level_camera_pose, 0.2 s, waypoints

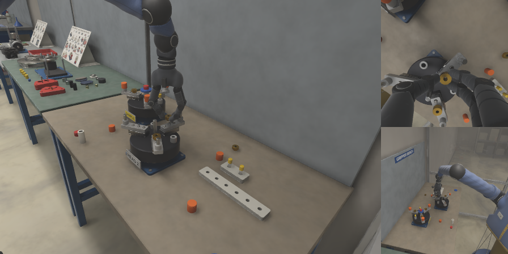R -65 383 783, 2 100 1, 99 -2 -14, 16, tips 0 -21 176, 15 19 178, -15 17 178. Base. Camera 540, 2 48 88, 100 -5 0
R484596446502600501599498486016t500500500i500500500m500500500 B500500500

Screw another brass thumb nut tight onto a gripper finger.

R484597446502600501599499486002t500511497i500490496m500492498
